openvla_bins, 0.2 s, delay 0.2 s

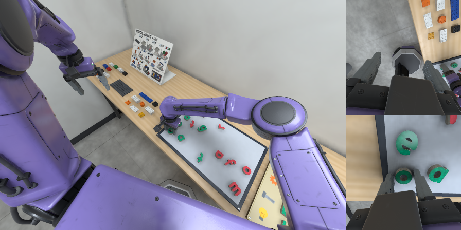R -12 86 657, 0 59 81, 86 41 -30, 45. L -337 -112 495, 0 59 81, 96 -23 17, 94. Base. Camera 603, 0 -59 -81

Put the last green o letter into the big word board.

128 128 127 128 128 127 87 128 128 128 128 128 128 255 128 128 128
